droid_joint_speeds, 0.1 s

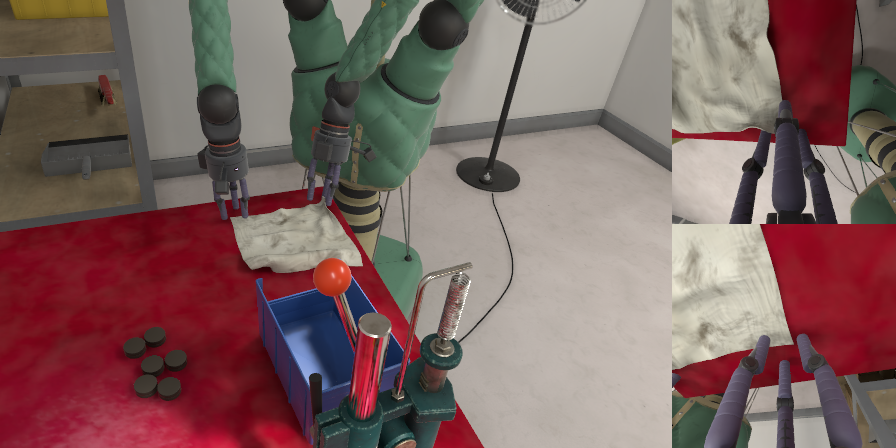R joints -5 47 10 98 -30 30 151, 529 -86 741, 0 10 -99, 87 -50 -5, 37. L joints -17 -2 76 94 -91 24 78, 387 55 742, 31 0 -95, -40 -91 -13, 38. Torso joints 155. Camera 1326 480 1442, -74 -30 -60, -42 90 7

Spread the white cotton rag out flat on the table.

[0.01, -0.08, -0.03, 0.06, 0.19, 0.01, -0.19, 0.52, -0.01, 0.39, -0.65, 0.25, 0.75, -0.02, -0.36, 0.53, 0.000]
